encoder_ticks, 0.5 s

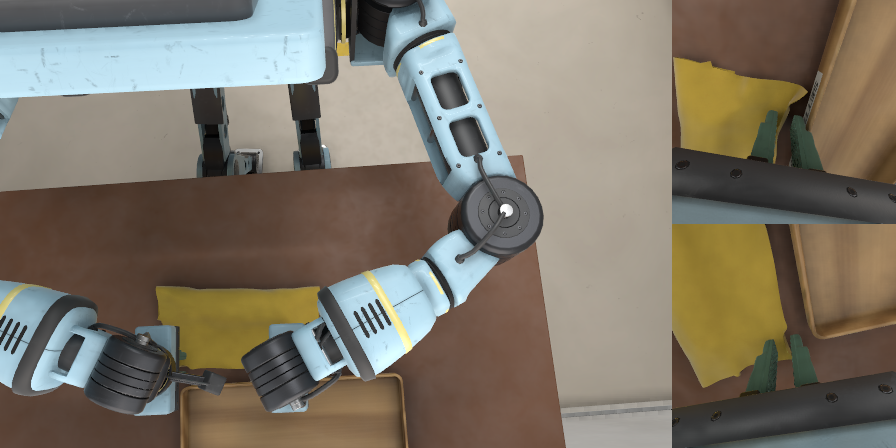R joints 129 23 -95 88 -84 88 -25, 552 -87 31, 0 0 -100, 100 -1 0, 17. L joints 125 22 -89 86 92 -92 -26, 558 88 28, 1 0 -100, 100 -1 1, 17. Torso joints 329. Base. Camera 527 155 893, -20 1 -98, 5 100 0
3516,2305,969,3048,1095,3050,1766,17,3468,2302,1031,3032,3093,1004,1748,17,329,0,0,2048

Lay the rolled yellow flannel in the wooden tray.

3588,2429,991,3127,1150,3110,1726,48,3483,2312,1077,3124,3141,1025,1835,44,331,0,0,2048
